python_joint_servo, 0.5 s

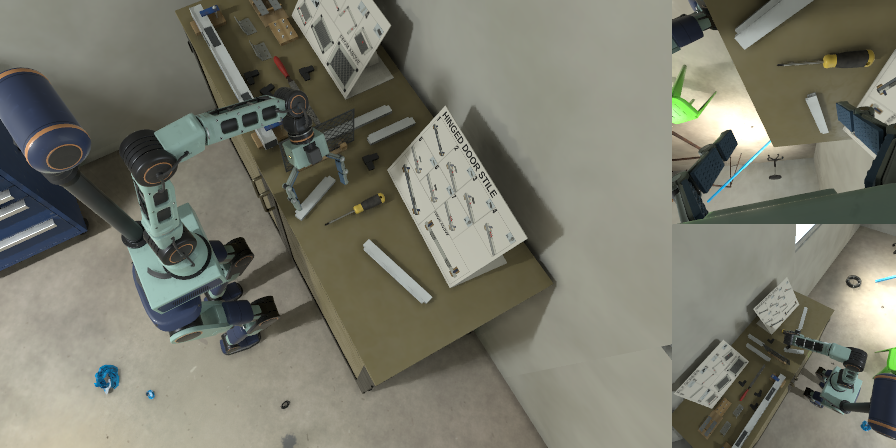R joints -13 8 -6 101 -33 78 -81, 448 -93 174, -1 -54 -84, 99 11 -8, 138. Torso joints 305. Base. Camera 234 -600 1355, 16 33 -93, 88 -47 -1
arm.servo_j([-0.228, 0.143, -0.099, 1.769, -0.568, 1.366, -1.416])
arm.gripper.move(0.138)
torso.move(0.305)
base.move(0.000, 0.000, 0.000)

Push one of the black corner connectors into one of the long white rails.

arm.servo_j([0.036, 0.449, -0.004, 1.395, -0.011, 1.377, -1.596])
